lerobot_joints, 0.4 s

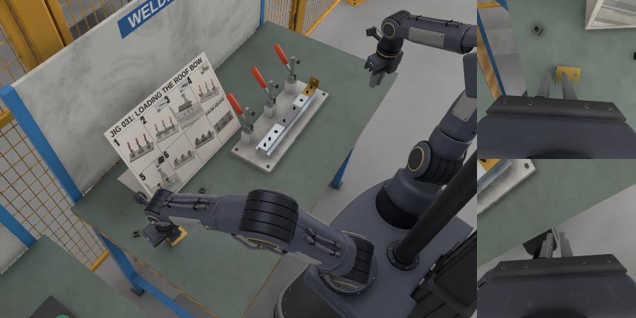R joints 46 4 31 103 -23 70 5, 369 -372 162, 0 0 -100, -22 -98 0, 13. L joints 28 24 -2 92 -16 46 -19, 467 452 52, 18 1 -98, 4 -100 0, 22. Torso joints 480. Base. Camera -11 633 1085, 42 -40 -81, -70 -72 0
{"right_j1.pos": 46.1, "right_j2.pos": 3.9, "right_j3.pos": 31.5, "right_j4.pos": 102.7, "right_j5.pos": -22.7, "right_j6.pos": 69.9, "right_j7.pos": 4.7, "right_grip.pos": 12, "left_j1.pos": 27.7, "left_j2.pos": 24.2, "left_j3.pos": -1.6, "left_j4.pos": 91.9, "left_j5.pos": -16.3, "left_j6.pos": 46.0, "left_j7.pos": -19.3, "left_grip.pos": 20, "t1.pos": 480.2, "forward.pos": 0.0, "left.pos": 0.0, "turn_left.pos": 0.0}

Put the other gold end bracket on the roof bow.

{"right_j1.pos": 46.1, "right_j2.pos": 3.9, "right_j3.pos": 31.5, "right_j4.pos": 102.7, "right_j5.pos": -22.7, "right_j6.pos": 69.9, "right_j7.pos": 4.7, "right_grip.pos": 12, "left_j1.pos": 28.4, "left_j2.pos": 26.3, "left_j3.pos": -2.1, "left_j4.pos": 92.9, "left_j5.pos": -16.6, "left_j6.pos": 42.5, "left_j7.pos": -19.4, "left_grip.pos": 20, "t1.pos": 480.2, "forward.pos": 0.1, "left.pos": -0.2, "turn_left.pos": 0.0}
